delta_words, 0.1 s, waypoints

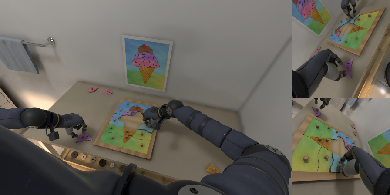R 38 620 452, -1 100 3, -80 -3 60, 0, tips 15 36 125, 16 58 126, 7 45 62, -10 43 56, -22 42 51. L -297 609 388, 0 100 0, -70 0 -72, 9, tips 15 -30 125, 15 -64 125, 6 -44 74, -10 -40 66, -21 -40 59. Base. Camera 656, 2 68 73, 100 -4 0

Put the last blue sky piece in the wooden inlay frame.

R down 6 near 1 tipaway 0 open 1t501510497i501491497m500500500r500500500l500500500 L right 0 open 1t500501500i500499501m500500500r500500500l499500499 B500500500
